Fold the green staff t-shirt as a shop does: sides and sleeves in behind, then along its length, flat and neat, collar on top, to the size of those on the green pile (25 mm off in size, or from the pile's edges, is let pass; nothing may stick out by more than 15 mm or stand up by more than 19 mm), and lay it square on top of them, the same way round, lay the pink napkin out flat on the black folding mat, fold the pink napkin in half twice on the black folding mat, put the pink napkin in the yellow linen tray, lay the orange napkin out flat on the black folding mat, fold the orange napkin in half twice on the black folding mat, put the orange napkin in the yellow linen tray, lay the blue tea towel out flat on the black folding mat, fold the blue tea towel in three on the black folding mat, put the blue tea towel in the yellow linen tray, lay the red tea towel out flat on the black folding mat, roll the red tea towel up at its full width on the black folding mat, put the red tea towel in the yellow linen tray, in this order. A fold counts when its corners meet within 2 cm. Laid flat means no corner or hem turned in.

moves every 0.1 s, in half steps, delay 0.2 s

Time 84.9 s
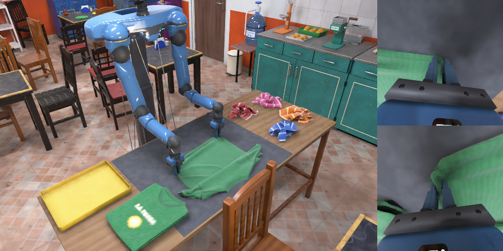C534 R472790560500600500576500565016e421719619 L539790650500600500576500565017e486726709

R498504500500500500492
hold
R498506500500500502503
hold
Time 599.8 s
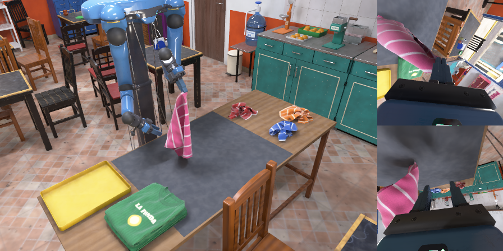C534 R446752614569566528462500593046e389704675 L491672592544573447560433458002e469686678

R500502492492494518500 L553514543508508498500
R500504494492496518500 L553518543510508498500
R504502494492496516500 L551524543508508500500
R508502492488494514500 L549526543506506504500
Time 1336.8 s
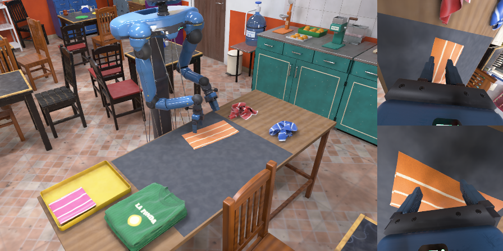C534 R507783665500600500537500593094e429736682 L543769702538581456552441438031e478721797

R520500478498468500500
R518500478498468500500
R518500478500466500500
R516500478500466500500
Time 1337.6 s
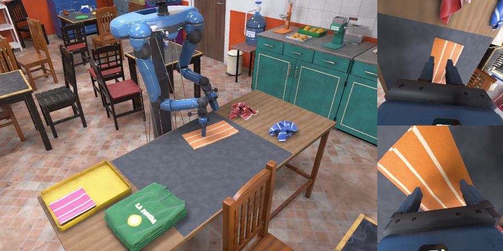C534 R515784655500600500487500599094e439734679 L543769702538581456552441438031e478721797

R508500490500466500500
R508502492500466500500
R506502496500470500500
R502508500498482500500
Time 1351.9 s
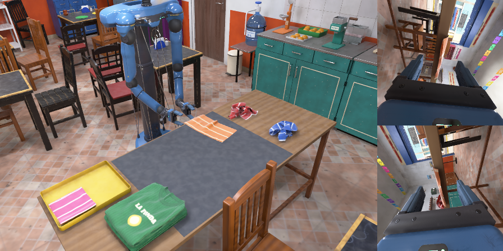C534 R478794712577501436500600501080e379736763 L500794730551500414500400500081e467736836

R508496488500500500495 L510494490500500500495
R518490474500500500490 L520490480500500500490
R525488466 L530488472
R529490466 L534490471
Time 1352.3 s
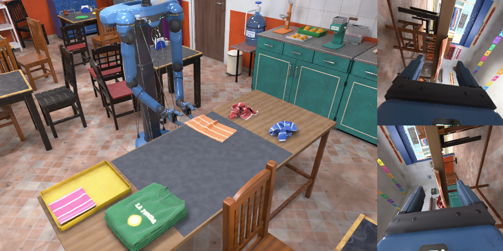C534 R479793710577501436500600501080e380736763 L501793729551500414500400500081e467736836

R526494470 L530492474
R522498476500500500494 L522496478500498500494
R518500480 L518498480
R514498482 L514500482500500500500
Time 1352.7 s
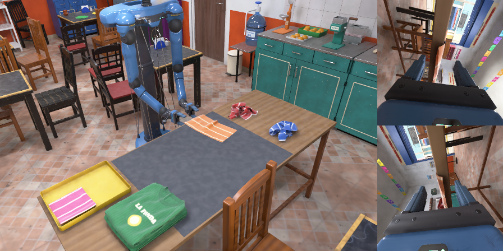C534 R485791703577501436500600501064e385736762 L508791723551500414500400500065e468736831

R510498486 L512502486
R508500492500500500496 L508500492500500500496
R504498496 L504498496
R500496500500500500496 L500496498500500500496
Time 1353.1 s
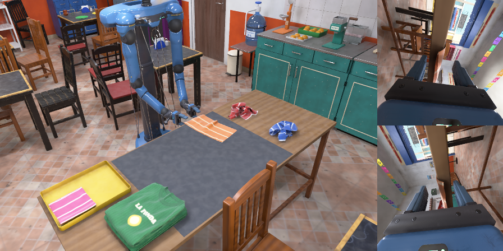C534 R488791699577500436500600501060e389736760 L511791720551500414500400500061e469736827

R498492502 L500492500
R498488502498500500495 L500488500500500500495
R496486504 L498488502
R494480506498500498492 L496486504498500498494
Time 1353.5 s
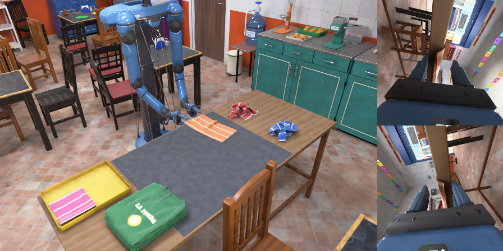C534 R488792699577502437499600501054e389736760 L511791719551501414500400500052e469736827

R494476508 L494486506498500498500
R492470510496502496488 L494484508498500498491
R492466510 L494486508
R492458510492500494488 L494486508500500500494
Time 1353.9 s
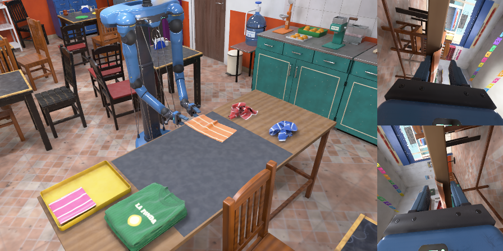C534 R488793699578505437497600504047e388736761 L511789719551501414500400500040e468736829

R494458508 L496488504
R496452506 L496490502498500498500
R496452502488502490500 L498490500
R498452500488502490481 L500490498498500498490
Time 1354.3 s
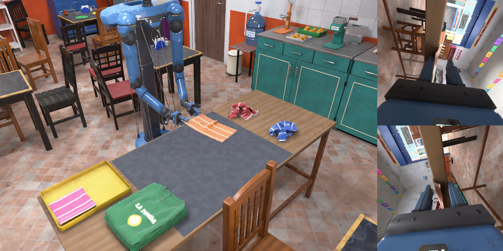C534 R488793699578507438495600506041e387736761 L511788719551502414501400499032e468736831

R498456500 L500494498
R496456500486502488475 L500494498496500498489
R496456500 L498498498
R496460500486504488468 L498494498496500498487
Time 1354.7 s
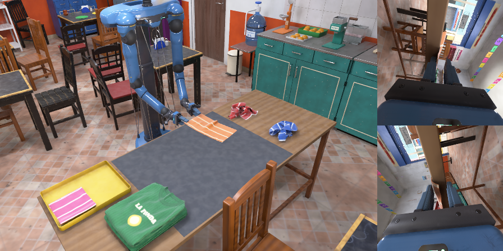C534 R488794699578508438495600507032e387736761 L511789719551502414501400498017e468736830

R496462500 L498498498498500498500
R498464500 L498496498
L498498498
R498466500 L498500496
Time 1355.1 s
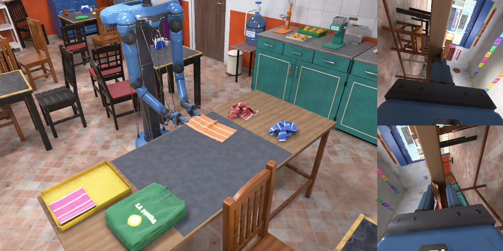C534 R488794699578506438496600505031e388736760 L511790719551501414501400500003e468736828

hold
R498466500490502492500
hold
hold
hold
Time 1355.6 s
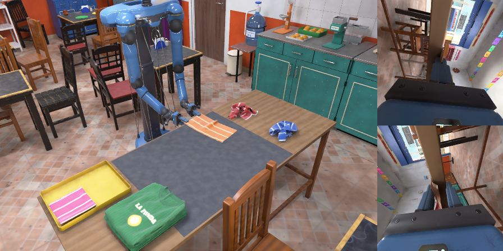C534 R488794699578506437496600505031e389736760 L511790719552500414500400500003e469736827

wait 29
R498474500
R498482502490502492514
R498490502492502494513
R498496502494502494521
R496498502
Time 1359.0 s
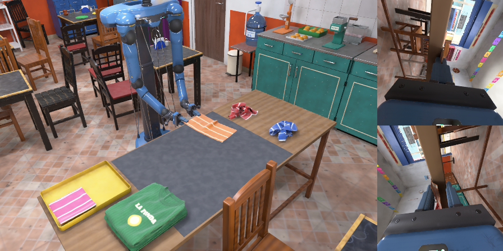C534 R488794699578504437497600503031e390736760 L511790719552500414500400500003e469736827

R496502502
R496500502498500500500 L500500498
R494500506
R494498506
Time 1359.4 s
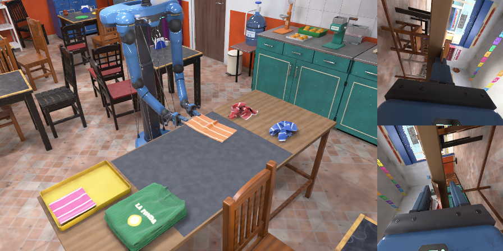C534 R487794699577501436500600501052e392736759 L511790719551500414500400500003e469736826

R496494504
R500490500
R502488498
R502488496
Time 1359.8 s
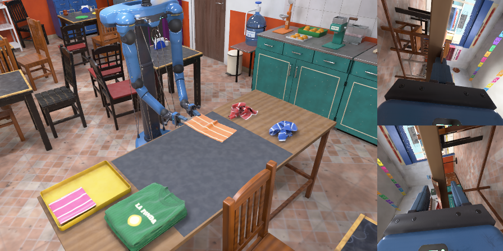C534 R486794701577500437500600500052e390736760 L511790719551500414500400500003e469736826

R502490496
hold
hold
hold
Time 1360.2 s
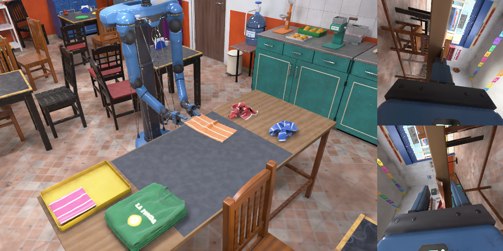C534 R487791700577500437500600500052e389736760 L511790719551500414500400500003e469736827

R502498498500500500496
R502496498
R502492498
R500492498500500500490
R500490498
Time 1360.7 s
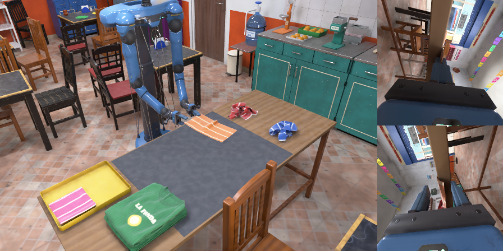C534 R487791700577501437500600500052e388736760 L511790719551500414500400500003e469736827

R500490500
R502490500
R500492502500500500496
R500492500
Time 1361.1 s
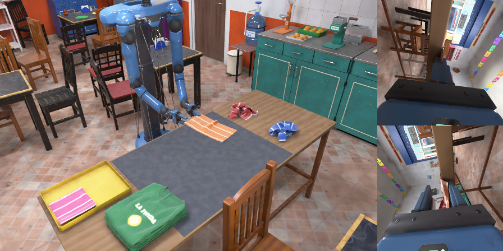C534 R487789700577500437500600500042e387736761 L511790719551500414500400500003e469736827

R500492498500500500494
R502494498
R502496498
hold
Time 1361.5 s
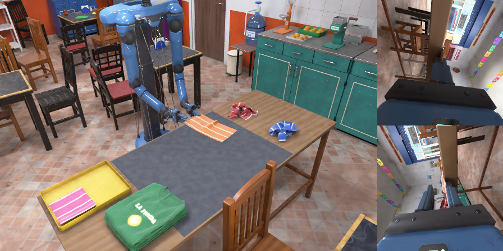C534 R487787699577501437500600500032e386736762 L511790719551500414500400500003e469736827

R502500496500500500490
R502502498
R502506498500500500490
R502510500
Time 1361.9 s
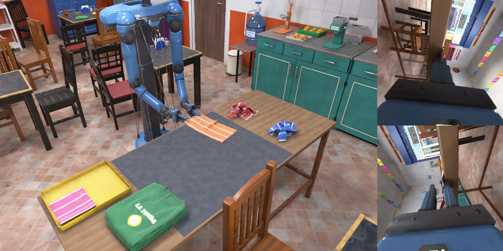C534 R488787699577501437500600500022e386736762 L511790719551500414500400500003e469736827

R500512500500500500488
R502512500
R500508500
R500504500
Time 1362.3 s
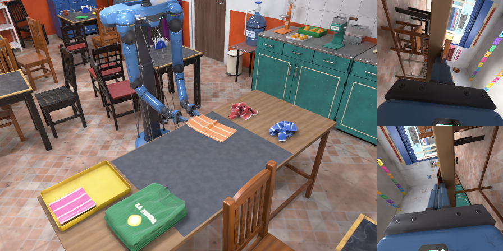C534 R488789699577500437500600500002e387736761 L511790719551500414500400500003e469736827

R500504498
hold
hold
hold
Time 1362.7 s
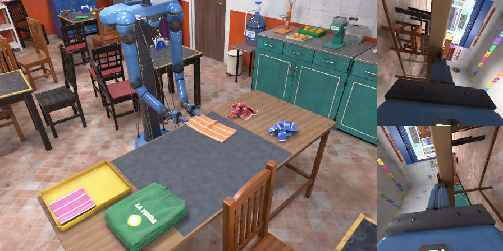C534 R488790699577500437500600500002e388736760 L511790719551500414500400500003e469736826

R498484500508500506500 L500482502506500504500
R494464502514502512500 L498462506512500510500
R496454504514502512500 L496456506514500512500
R498456504512500510500 L496460504514500510500
R500464502512498510500 L498464502512500510500
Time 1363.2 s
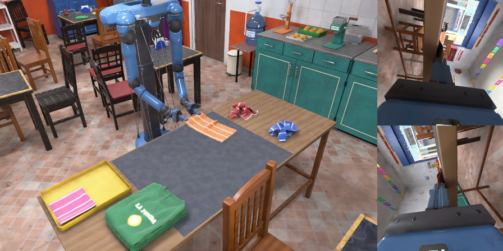C534 R487786699577507436495600505002e382736763 L511786719551506414504400496003e467736833

R500472500510500508500 L500470500510500510500
R502474500510500508500 L500474498510500508500
R500476500510500508500 L500474498508500506500
R500474498508500506500 L500474502508500506500
